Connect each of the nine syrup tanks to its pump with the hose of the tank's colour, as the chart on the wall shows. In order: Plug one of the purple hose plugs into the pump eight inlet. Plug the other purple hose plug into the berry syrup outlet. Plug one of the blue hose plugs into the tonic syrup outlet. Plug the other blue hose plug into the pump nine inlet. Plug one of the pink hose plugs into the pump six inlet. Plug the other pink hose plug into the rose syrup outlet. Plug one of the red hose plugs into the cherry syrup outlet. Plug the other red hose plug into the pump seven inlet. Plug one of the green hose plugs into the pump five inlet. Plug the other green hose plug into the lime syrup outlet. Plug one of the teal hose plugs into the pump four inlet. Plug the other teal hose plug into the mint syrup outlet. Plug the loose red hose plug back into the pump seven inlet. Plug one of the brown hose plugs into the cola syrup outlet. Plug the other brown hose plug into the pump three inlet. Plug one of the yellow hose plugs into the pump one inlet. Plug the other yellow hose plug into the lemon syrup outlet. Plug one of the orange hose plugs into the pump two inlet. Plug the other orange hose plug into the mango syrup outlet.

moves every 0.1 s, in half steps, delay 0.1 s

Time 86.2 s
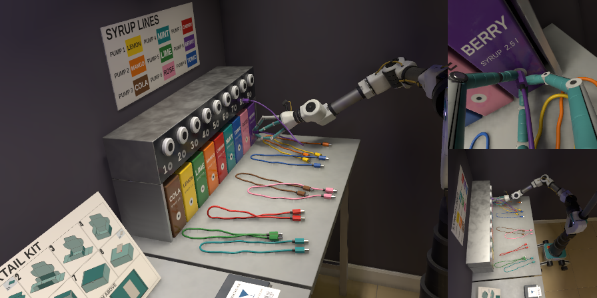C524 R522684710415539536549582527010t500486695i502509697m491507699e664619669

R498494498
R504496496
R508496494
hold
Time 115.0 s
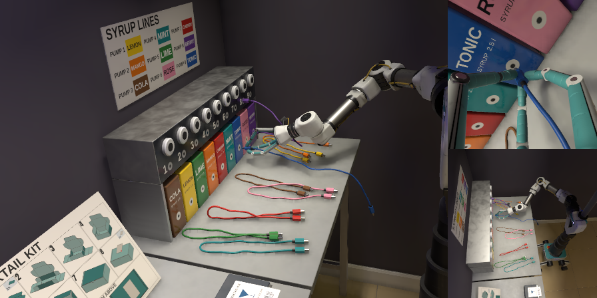C524 R510684665417543535540590483011t500485697i508505698m491505698e650620667

R494496502502498504500
R490498503502496506500
R486498505
R486498505
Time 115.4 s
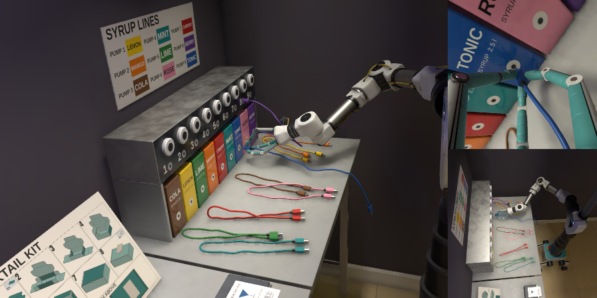C524 R510684665416542535539591484011t500485697i508505698m491505698e650621667

R488496503
R490496501
R490496503
R490498503
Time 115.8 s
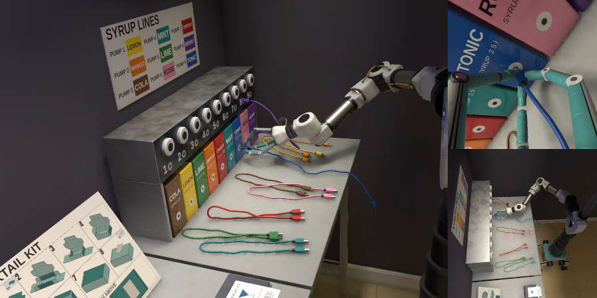C524 R507684666415541534538591484011t500485697i508505698m491505698e649621666

R488498503502500500500
R488496503
R488496503
hold
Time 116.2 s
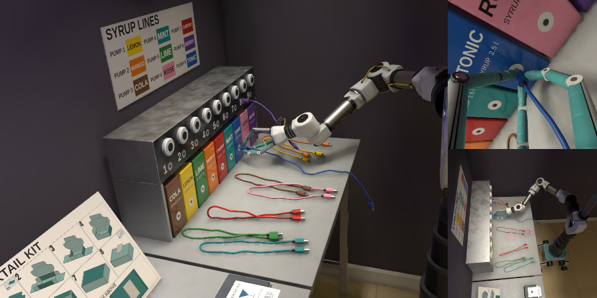C524 R506684667415541534538591485011t500485697i508505698m491506698e648622666

hold
hold
hold
hold
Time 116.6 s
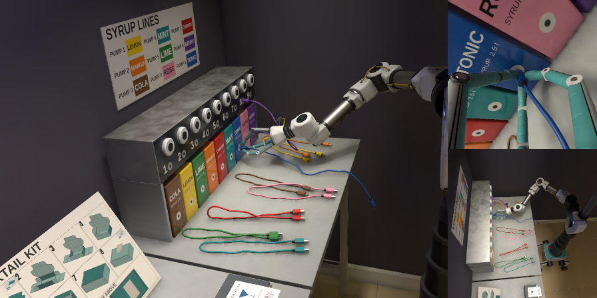C524 R505684667415541534538591485011t500485697i508505698m491506698e647622666

hold
hold
R492496504t500526490i464478479m536478480
R486496507t500531487i459476474m541475475
